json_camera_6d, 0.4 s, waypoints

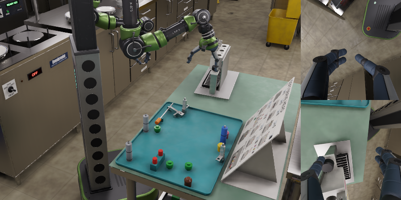R 256 -177 1656, -18 80 57, -91 -35 21, 125, tips 0 -74 144, 12 68 147, -12 68 147. L -47 -240 2078, 18 81 56, -93 34 -18, 20, tips 0 19 145, 12 -18 147, -12 -18 147. Base. Camera 1772, 0 -86 -51
{"right": {"position": [0.256, -0.177, 1.656], "rotation": [-0.373, 0.478, -0.795, -0.910, -0.355, 0.213], "gripper": 0.125, "thumb": [0.000, -0.074, 0.144], "index": [0.012, 0.068, 0.147], "middle": [-0.012, 0.068, 0.147]}, "left": {"position": [-0.047, -0.240, 2.078], "rotation": [0.332, 0.486, -0.808, -0.925, 0.335, -0.178], "gripper": 0.020, "thumb": [0.000, 0.019, 0.145], "index": [0.012, -0.018, 0.147], "middle": [-0.012, -0.018, 0.147]}, "base": [0.000, 0.000, 0.000]}

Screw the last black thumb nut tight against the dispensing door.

{"right": {"position": [0.242, -0.191, 1.679], "rotation": [-0.373, 0.477, -0.796, -0.910, -0.356, 0.213], "gripper": 0.117, "thumb": [0.000, -0.067, 0.146], "index": [0.012, 0.068, 0.146], "middle": [-0.012, 0.067, 0.147]}, "left": {"position": [-0.047, -0.240, 2.078], "rotation": [0.332, 0.487, -0.808, -0.925, 0.335, -0.178], "gripper": 0.021, "thumb": [0.000, 0.019, 0.145], "index": [0.012, -0.018, 0.147], "middle": [-0.012, -0.018, 0.147]}, "base": [0.000, 0.000, 0.000]}
